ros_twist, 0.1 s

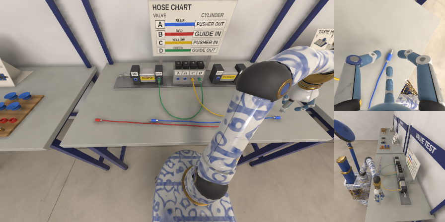R 362 -445 85, 3 -33 -94, -100 4 -5, 44, tips 0 -30 147, 26 15 147, -26 15 146. Base. Head 0 53. Camera 15 151 505, 61 0 -79, 0 -100 0

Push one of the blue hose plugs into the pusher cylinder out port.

twist: {linear: {x: -0.034, y: 0.021, z: -0.104}, angular: {x: 0.00, y: 0.00, z: 0.04}}
gripper: {position: 0.035}
thumb: {thumb_x: 0.000, thumb_y: 0.000, thumb_z: 0.000}
index: {index_x: 0.000, index_y: 0.000, index_z: 0.000}
middle: {middle_x: 0.000, middle_y: 0.000, middle_z: 0.000}
cmd_vel: {linear: {x: 0.000, y: 0.000}, angular: {z: 0.00}}
head: {pan: 0.00, tilt: 0.00}
